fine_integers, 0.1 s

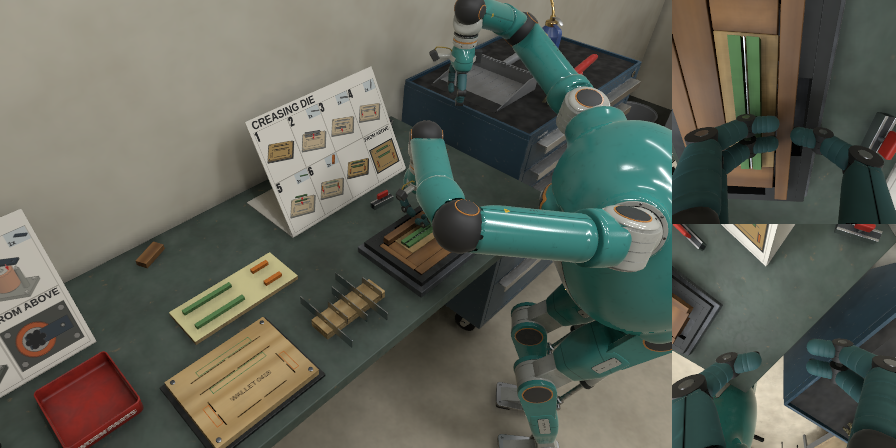R 396 -286 212, 0 0 -100, 12 -99 0, 44, tips 0 -31 130, 12 30 131, -12 30 131. L 465 29 45, 0 0 -100, 80 -60 0, 11, tips 0 15 130, 12 -13 131, -12 -13 131. Base. Camera 478 1067 921, 13 -74 -66, -98 -17 -1
39601,-28615,21166,31348,1816,-21,4414,0,-3113,12958,1151,3012,13103,-1151,3009,13093,46533,2945,4505,-28120,-13983,61,1075,0,1510,12997,1152,-1277,13075,-1152,-1273,13098,0,0,0

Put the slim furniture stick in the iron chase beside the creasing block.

39588,-28599,21176,31348,1816,-20,4387,0,-3114,12951,1152,2972,13098,-1152,2969,13089,46528,3276,4405,-27952,-13900,149,0,0,863,12587,1151,-750,12803,-1152,-737,12806,-6,15,-1
